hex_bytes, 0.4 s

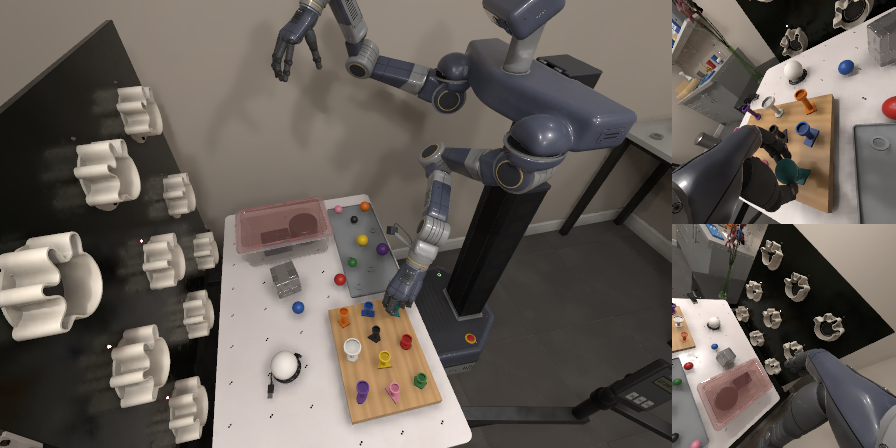R -101 311 897, 0 100 0, -75 0 -66, 96, tips 15 -12 123, 21 106 124, 4 106 125, -13 107 122, -28 104 102. L 144 804 491, 0 100 0, 65 0 76, 30, tips 15 -24 124, 23 -69 125, 6 -70 125, -10 -42 56, -22 -42 51. Base. Camera 881, -2 70 71, 100 3 0

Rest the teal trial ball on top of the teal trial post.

800800800800800800000800800800800800800800800800800800800800800800802800816800800800D7280380D8068008008008008008008057F27F7800800800800800800
